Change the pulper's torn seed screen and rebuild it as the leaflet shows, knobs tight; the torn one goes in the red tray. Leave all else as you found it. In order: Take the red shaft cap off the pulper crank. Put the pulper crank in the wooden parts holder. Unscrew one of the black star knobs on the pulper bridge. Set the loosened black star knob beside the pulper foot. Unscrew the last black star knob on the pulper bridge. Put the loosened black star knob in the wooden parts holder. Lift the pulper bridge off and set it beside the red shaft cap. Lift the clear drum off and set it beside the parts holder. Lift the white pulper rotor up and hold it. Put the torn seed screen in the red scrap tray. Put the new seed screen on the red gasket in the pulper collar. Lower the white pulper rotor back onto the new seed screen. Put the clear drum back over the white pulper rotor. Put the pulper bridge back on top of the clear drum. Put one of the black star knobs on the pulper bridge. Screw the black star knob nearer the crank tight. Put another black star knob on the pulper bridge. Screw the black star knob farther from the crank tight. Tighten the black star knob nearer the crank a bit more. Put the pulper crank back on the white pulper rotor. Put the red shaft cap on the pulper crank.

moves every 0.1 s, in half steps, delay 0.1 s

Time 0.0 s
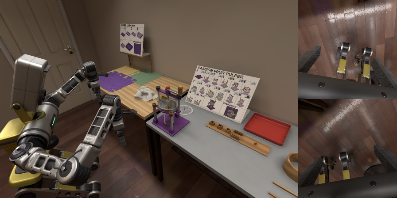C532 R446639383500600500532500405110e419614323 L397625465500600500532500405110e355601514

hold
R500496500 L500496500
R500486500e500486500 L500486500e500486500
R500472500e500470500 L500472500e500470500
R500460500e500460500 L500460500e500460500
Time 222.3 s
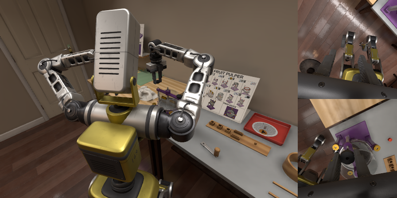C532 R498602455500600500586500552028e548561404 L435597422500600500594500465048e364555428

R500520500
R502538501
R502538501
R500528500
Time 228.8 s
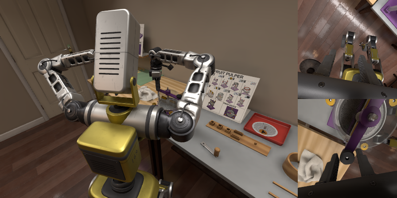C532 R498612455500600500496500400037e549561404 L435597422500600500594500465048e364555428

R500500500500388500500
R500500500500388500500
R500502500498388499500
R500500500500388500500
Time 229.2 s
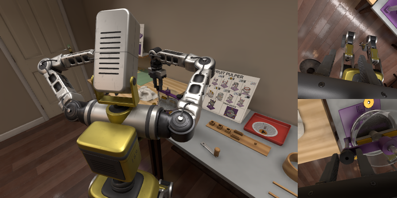C532 R498612455500600500564500423037e550564405 L435597422500600500594500465048e364555428

R500500500500388500500e501510503
R500500500500388500500
R500498500500388500500
R500500500500388500500
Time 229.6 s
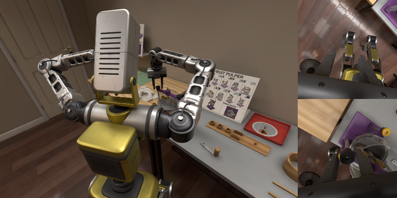C532 R498612455500600500600500506037e550567406 L435597422500600500594500465048e364555428

R500500500500396500500
R500500500501434498500
hold
hold
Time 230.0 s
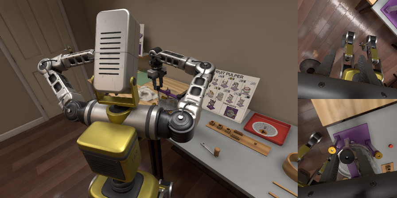C532 R498612455500600501579499562037e550570407 L435597422500600500594500465048e364555428

hold
R500500500500500500463
hold
hold
hold
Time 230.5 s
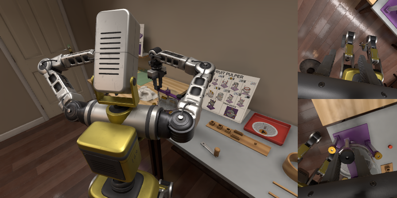C532 R498612455501600501578499562028e550570407 L435597422500600500594500465048e364555428

R500500500500526500500
R500500500500570500500e500486496
R500500500499600502500
R500500500499610502500
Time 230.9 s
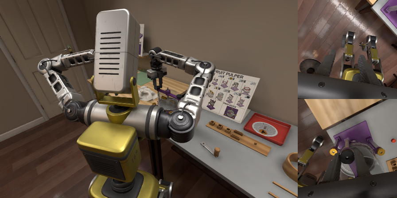C532 R498612455501600500586499550028e550569407 L435597422500600500594500465048e364555428

R500500500500612500500
R500500500500612500500
R500500500500612500500e496480494
R500500500500612500500
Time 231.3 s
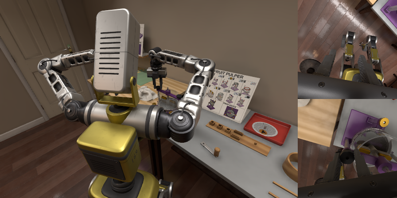C532 R498612455501600500596499472028e550567406 L435597422500600500594500465048e364555428

R500500500500612500500
R500500500500612500500
R500500500500612500500
R500500500500612500500e498478490
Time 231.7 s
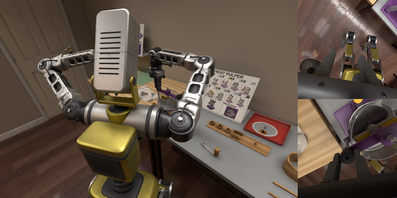C532 R498612455500600499534499406028e549563405 L435597422500600500594500465048e364555428

R500500500500612500500
R501500498500612500500
R501500498500612500500
R501500498500612500500
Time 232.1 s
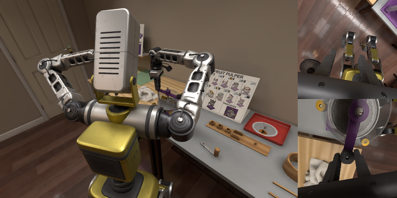C532 R498612455500600499453499412028e548559403 L435597422500600500594500465048e364555428

R501500498500612500500e489474489
R501500498500612500500
R501500498500612500500
R501500498500610500500
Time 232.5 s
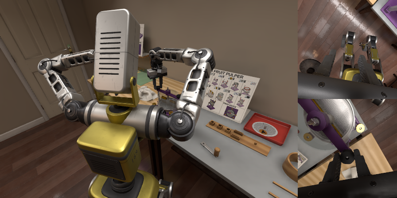C532 R498612455499600500403499476028e546554401 L435597423500600500594500465048e364555428

R501500498500610500500
R501500498498612499500
R499498497498612499500e479470489
R498498499500612500500
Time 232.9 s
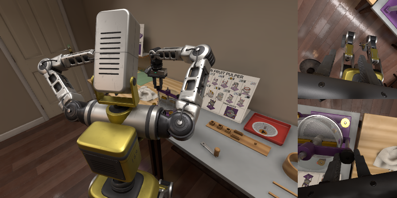C532 R498612455499600500416499555028e544550399 L435597423500600500594500465048e364555428

R498498499500612500500
R498498499500612500500
R498498499500612500500
R500498500500612500500
